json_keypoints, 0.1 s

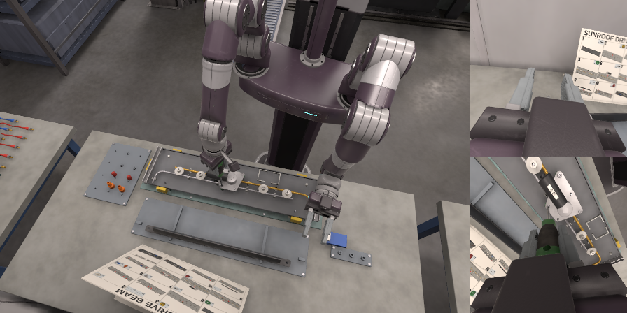R 421 -144 216, -1 0 -100, -97 24 1, 31. L 506 214 219, 100 6 -7, 6 -100 0, 45. Base. Camera 768 104 1015, -44 -24 -87, -43 90 -2
{"right": {"points": [421.4, -144.0, 335.7, 445.6, -149.8, 215.6, 395.7, -137.6, 215.9]}, "left": {"points": [386.5, 207.4, 227.9, 507.8, 181.8, 219.0, 504.1, 246.6, 219.1]}, "base": [0.0, 0.0, 0.000]}

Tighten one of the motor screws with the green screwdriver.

{"right": {"points": [421.5, -144.0, 338.7, 430.6, -143.2, 218.6, 410.5, -144.7, 218.8]}, "left": {"points": [386.4, 207.4, 227.9, 507.7, 181.8, 219.1, 504.0, 246.6, 219.2]}, "base": [0.1, 0.2, 0.000]}
